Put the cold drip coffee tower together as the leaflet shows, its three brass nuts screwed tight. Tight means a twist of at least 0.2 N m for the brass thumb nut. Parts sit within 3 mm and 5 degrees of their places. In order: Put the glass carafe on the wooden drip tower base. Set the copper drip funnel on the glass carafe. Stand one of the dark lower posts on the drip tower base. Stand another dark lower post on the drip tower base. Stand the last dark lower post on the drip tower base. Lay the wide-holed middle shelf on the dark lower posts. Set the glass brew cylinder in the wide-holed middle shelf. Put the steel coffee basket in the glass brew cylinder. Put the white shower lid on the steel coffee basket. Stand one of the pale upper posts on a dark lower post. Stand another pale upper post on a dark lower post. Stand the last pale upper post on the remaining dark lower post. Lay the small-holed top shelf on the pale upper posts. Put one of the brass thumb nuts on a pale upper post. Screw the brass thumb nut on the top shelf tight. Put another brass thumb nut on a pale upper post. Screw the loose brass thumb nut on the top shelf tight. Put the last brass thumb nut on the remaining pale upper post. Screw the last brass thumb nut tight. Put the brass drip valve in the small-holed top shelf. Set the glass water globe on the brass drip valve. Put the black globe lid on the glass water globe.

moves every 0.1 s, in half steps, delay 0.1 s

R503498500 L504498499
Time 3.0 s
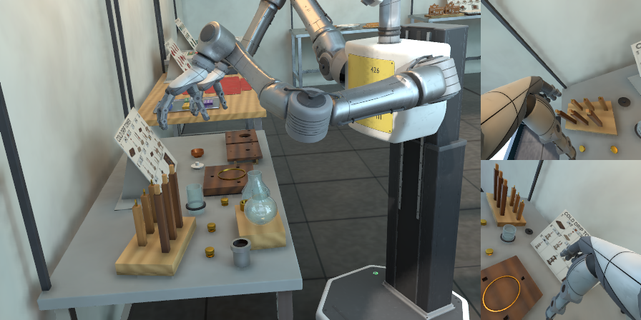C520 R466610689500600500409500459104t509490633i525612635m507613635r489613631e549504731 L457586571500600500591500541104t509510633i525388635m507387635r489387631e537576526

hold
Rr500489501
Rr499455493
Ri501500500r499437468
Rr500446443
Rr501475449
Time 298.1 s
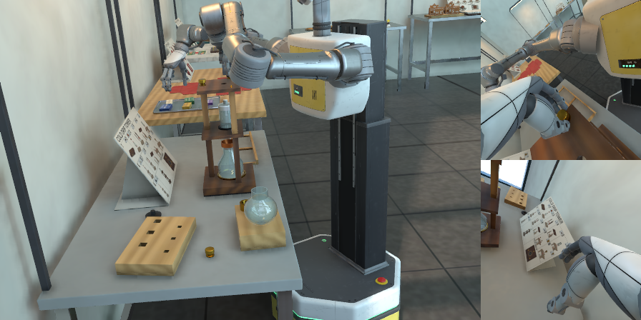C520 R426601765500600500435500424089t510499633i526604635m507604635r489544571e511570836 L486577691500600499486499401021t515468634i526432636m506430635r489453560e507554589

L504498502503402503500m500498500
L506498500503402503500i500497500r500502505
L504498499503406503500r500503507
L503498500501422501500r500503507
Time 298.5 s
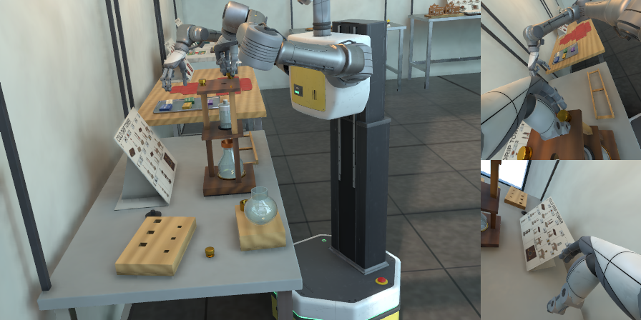C520 R426601765500600500435500424089t510499633i526604635m507604635r489544571e511570836 L486577692501600499556499417028t515471634i525428636m506427635r489454561e513541584

L503498500501444501500r500501506
L503498500500470503500
Lr500500503
L503498497500498500500
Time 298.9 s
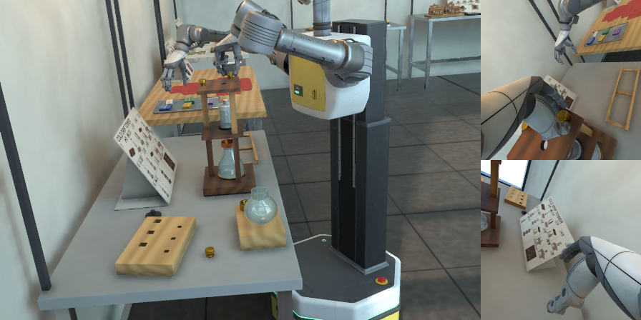C520 R426601765500600500435500424089t510499633i526604635m507604635r489544571e510569835 L486577692500600500586500448028t515471634i526427636m506427635r489456570e513533588

hold
hold
hold
L504500502e484532507
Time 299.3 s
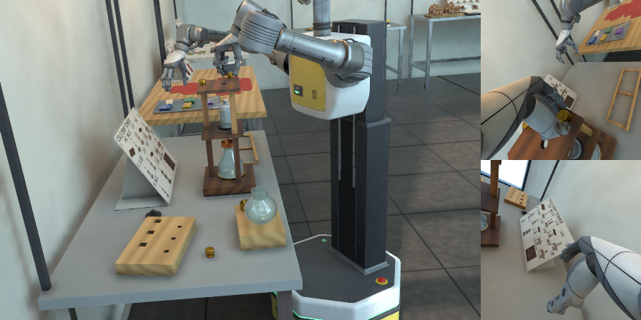C520 R426601765500600500435500424089t510499633i526604635m507604635r489544571e510569835 L486577692500600500586500449028t515471634i526427636m506427635r489456571e514533588

Le469568510
Le463584516
Le467576520
Le480548514
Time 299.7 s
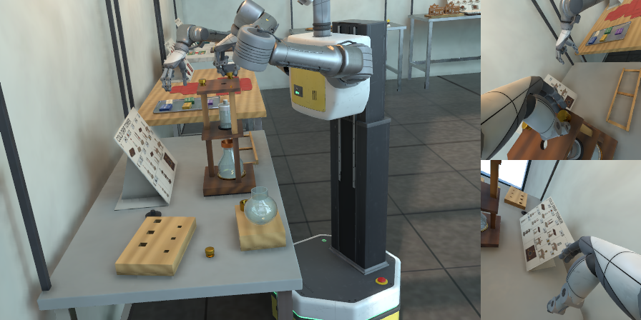C520 R426601765500600500435500424089t510499633i526604635m507604635r489544571e510570835 L486577692500600501586500449028t515471634i526427636m506427635r489456571e509545590

L504498499
hold
hold
hold
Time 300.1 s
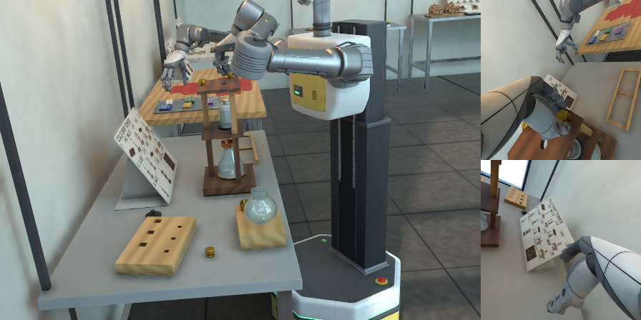C520 R426601765500600500435500424089t510499633i526604635m507604635r489544571e510570835 L487577692500600500586500449028t515471634i526427636m506427635r489456571e506550591

L503498500500488500500t500498500i500502500m500501500
L503498500500480500500t501495500i500506500m500504500
L503498500499486501500
L504500499499494501500t501496500i500506500m500504500
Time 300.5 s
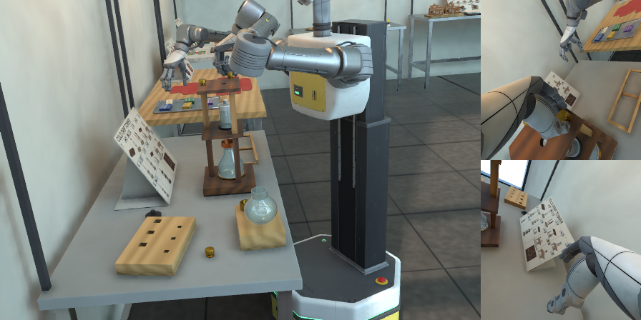C520 R426601765500600500435500424089t510499633i526604635m507604635r489544571e510570835 L486577692500600500590500457023t515469634i526430636m506429635r489456571e506549593

Lt500501500i500506500m500504500
L503500497500502500500i500501500m500505500
L501502499500508500500t500496499i499502499m501500500
L503504500500516500500t501488497i499503498m500500499r500500498
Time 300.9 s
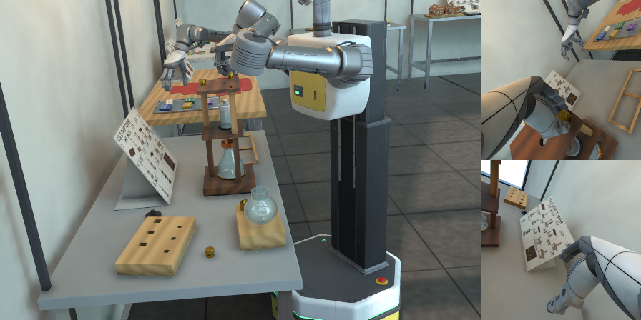C520 R426601765500600500435500424089t510499633i526604635m507604635r489544571e510570835 L486577692500600500590500457020t515470635i526434636m506434635r489456571e506548593

L504504499500540500500t502483496i499506498m500502498r500500497
L504504499500568500500t502484496i499508498m500505498r500500497
L503502497501592499500t501486496i499509498m500506498r500500497e505568473
L500502497501608499500t501487496r500500497
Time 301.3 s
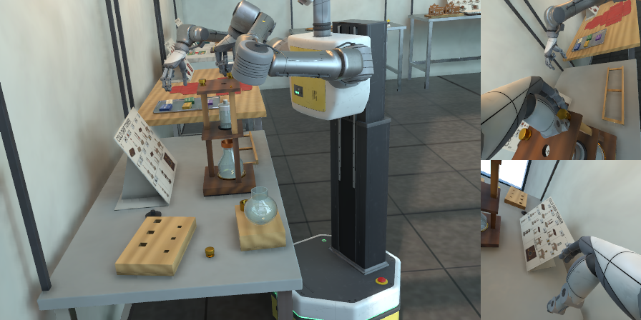C520 R426601765500600500435500424089t510499633i526604635m507604635r489544571e510570835 L487578692500600499568500427018t516466634i526433636m507432635r489456568e507554589

L500504497501614499500t501487496i498509497r500500497
Re500498500 L501502499500614500500t501486496r500500497e478546535
L503502500500614500500t501486496r500499497
L503502500501612499500t501486496r500499497
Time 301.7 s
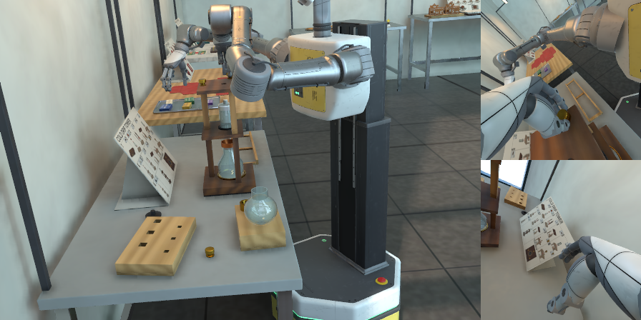C520 R426601765500600500435500424089t510499633i526604635m507604635r489544571e511570836 L486578691499600499491499400017t516467634i526433635m507433635r489456564e505565591

L503502500501602499500t501486496r500499497
L503502500499584499500t501486496r500499498e477478560
Re496500498 L503502500499548499500t501486496
Lt501486496r500498499
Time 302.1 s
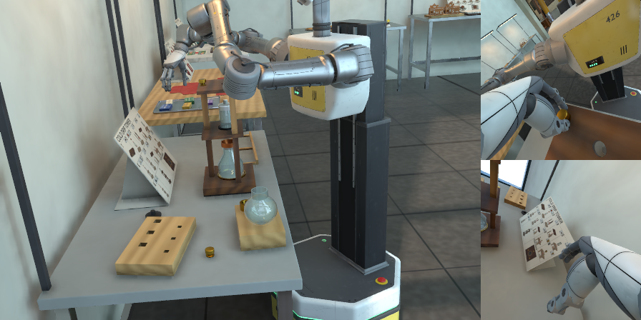C520 R426601765500600500435500424089t510499633i526604635m507604635r489544571e511569835 L486578692500600500431500428018t516467634i526433635m507433635r489455561e499566604

L503502497500504500500t501486496
Lt501486496
Lt501486496
L503500500499496501500t501489497i499506498m500504498e500492500
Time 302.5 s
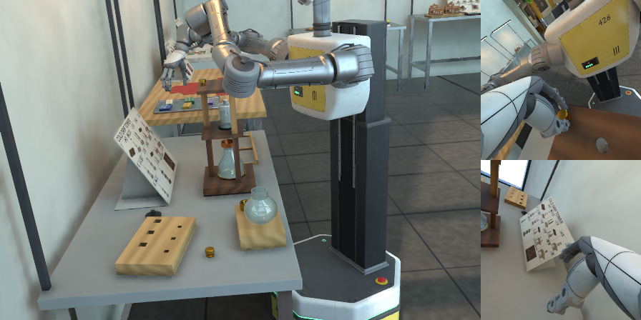C520 R426601765500600500435500424089t510499633i526604635m507604635r489544571e510570835 L486578692500600501428500430017t516467634i526433635m507433635r489453560e498565606

L503498500499478501500t500496499i500502499m500501499e506490483
L504496499500454500500t500501500i500499500m500499500
L506496497500426500500
L504496496500404500500t500501500i500499500
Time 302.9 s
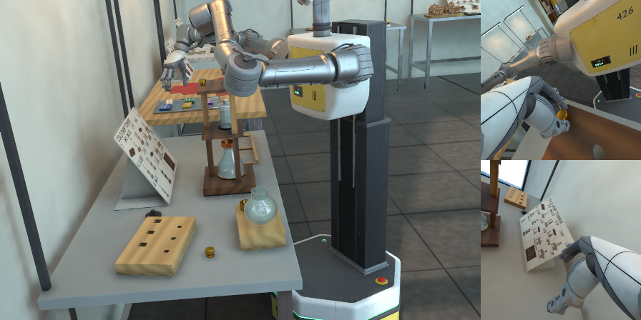C520 R426601765500600500435500424089t510499633i526604635m507604635r489544571e510570835 L486578692500600499447499415020t515468634i526432635m507431635r489453560e500564602

L503498497501394501500i500499500m500499500
L504498499503392503500t500503500i500497500m500497500
L504498502503392503500i499496500m500496500
L504498502503392500500m500498500r500500501
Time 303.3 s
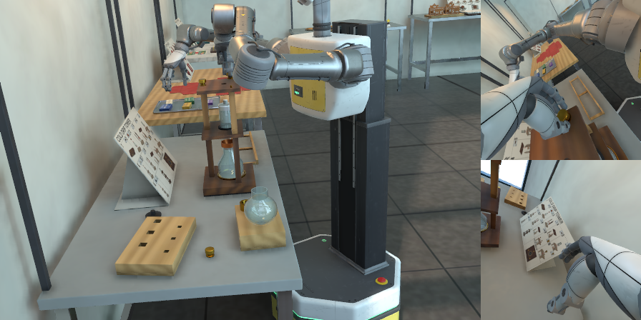C520 R426601765500600500435500424089t510499633i526604635m507604635r489544571e510570835 L486578691500600498522498403024t515470634i526430636m507429635r489453560e508556587

L503498500501392501500i500497500m500499500r500502505e508442506
L504496499501392504500i500499500r500501505
L504496502501392504500r500501506
L504498502500392503500m500499500r500501505
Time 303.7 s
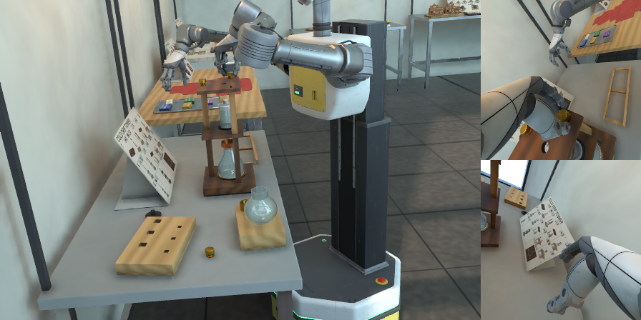C520 R426601765500600500435500424089t510499633i526604635m507604635r489544571e510570835 L487578691501600500585499448028t515472634i525427636m507428635r489454565e510542588

L503498500499392501500r500502505
L503496500499396501500r500502504e502406598
L503496500497414503500e522394587
L504496499497438503500e533402573
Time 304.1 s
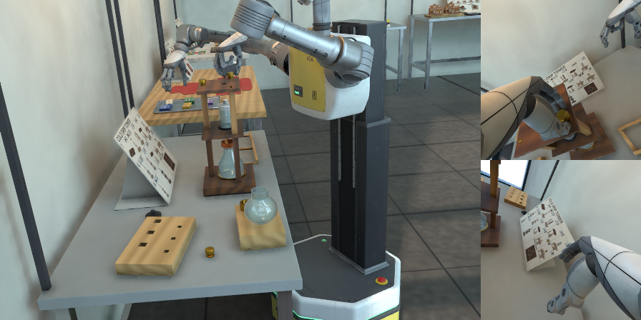C520 R426601765500600500435500424089t510499633i526604635m507604635r489544571e510570835 L486578692501600501598499522029t515472634i525427636m507427635r489457571e509525605

L504496499499466501500
L503496497
hold
hold
